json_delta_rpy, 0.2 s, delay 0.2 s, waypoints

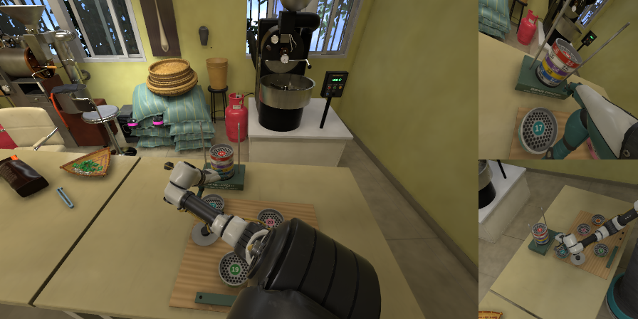R 419 -537 120, 0 -7 -100, -5 -100 7, 96, tips 15 -29 113, 21 122 113, 4 123 115, -13 124 111, -29 119 90. Base. Head -62 38. Camera 32 -81 748, 37 -69 -62, -88 -47 0

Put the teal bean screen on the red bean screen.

{"arm": {"position": {"x": -7.4, "y": 9.6, "z": -35.1}, "rotation": {"roll": 0.1, "pitch": 0.1, "yaw": -3.4}, "thumb": {"thumb_x": 0.8, "thumb_y": 0.6, "thumb_z": 0.2}, "index": {"index_x": 0.0, "index_y": 0.7, "index_z": -0.2}, "middle": {"middle_x": 0.0, "middle_y": 0.0, "middle_z": 0.8}, "little": {"little_x": 0.2, "little_y": -0.4, "little_z": 0.3}}, "base": {"forward": 1.0, "left": -0.1, "turn_left": 0.0}, "head": {"pan": 0.1, "tilt": -0.1}}
